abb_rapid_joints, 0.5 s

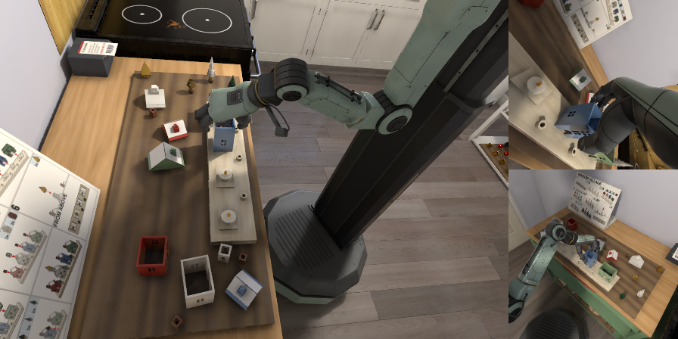R joints 13 -6 124 -27 -82 -4, 465 -195 119, -17 -41 -90, 92 -39 0, 74, tips 20 9 149, 31 102 150, 9 102 150, -13 50 74. Torso joints 755. Base. Camera 765 324 695, -41 -47 -78, -86 49 15
MoveAbsJ [13.0,-6.3,123.8,-27.0,-82.0,-4.1], vmax, fine, tool0;
g_MoveTo 74.2;
Set_thumb [19.8,8.8,148.8];
Set_index [30.9,102.4,150.3];
Set_middle [8.7,101.8,149.9];
Set_ring [-13.4,49.6,73.5];
Set_torso [755.0];
Set_base [0.0,0.0,0.0];

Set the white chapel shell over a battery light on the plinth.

MoveAbsJ [13.0,-5.7,124.9,-26.9,-83.5,-4.9], vmax, fine, tool0;
g_MoveTo 76.7;
Set_thumb [20.0,8.0,148.8];
Set_index [30.8,102.9,150.3];
Set_middle [8.7,103.2,149.9];
Set_ring [-13.4,48.5,79.0];
